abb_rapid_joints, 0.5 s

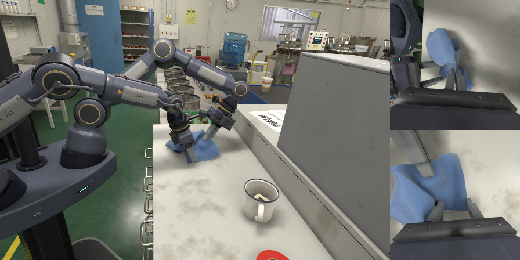R joints -61 75 -2 51 -14 52 14, 399 366 17, 21 28 -94, 79 -61 0, 55. L joints 44 36 16 65 -11 98 -58, 411 451 55, -28 -45 -85, 45 72 -53, 2. Torso joints 576. Camera 790 -213 456, -50 75 -43, 82 57 6
T_ROB_R: MoveAbsJ [-60.6,74.6,-1.6,51.2,-13.6,51.9,13.8], vmax, fine, tool0;
T_ROB_R: g_MoveTo 54.7;
T_ROB_L: MoveAbsJ [44.1,36.4,16.2,65.0,-11.3,97.7,-58.3], vmax, fine, tool0;
T_ROB_L: g_MoveTo 2.2;
Set_torso [576.3];

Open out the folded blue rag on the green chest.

T_ROB_R: MoveAbsJ [-60.4,75.4,-1.4,50.0,-13.5,52.7,13.5], vmax, fine, tool0;
T_ROB_R: g_MoveTo 44.6;
T_ROB_L: MoveAbsJ [44.1,36.5,16.2,64.8,-11.3,97.9,-58.3], vmax, fine, tool0;
T_ROB_L: g_MoveTo 0.0;
